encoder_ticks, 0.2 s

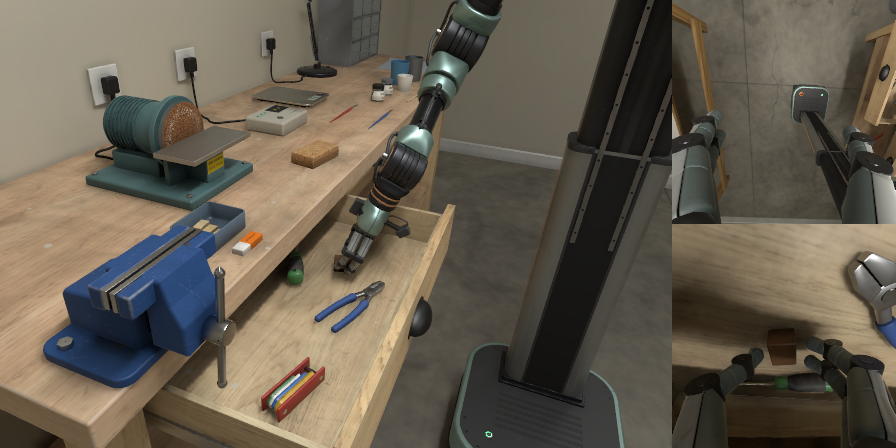R joints -24 24 80 -4 -52 -4, 258 -494 30, 12 -40 -91, 95 30 0, 45, tips 0 -31 146, 12 32 147, -12 30 147. L joints 19 142 129 -37 77 -67, 313 327 684, 0 0 -100, 0 -100 0, 126, tips 0 75 145, 12 -74 147, -12 -74 147. Torso joints 887. Camera 1059 -210 577, -82 -32 -48, -38 92 4
1777,2317,2962,2003,1459,1999,45,0,-31,146,12,32,147,-12,30,147,2262,3660,3514,1629,2930,1291,126,0,75,145,12,-74,147,-12,-74,147,887

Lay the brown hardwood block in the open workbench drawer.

1735,2356,3057,2034,1402,2013,52,0,-36,146,12,35,147,-12,35,147,2262,3660,3515,1629,2930,1291,126,0,75,145,12,-74,147,-12,-74,147,887
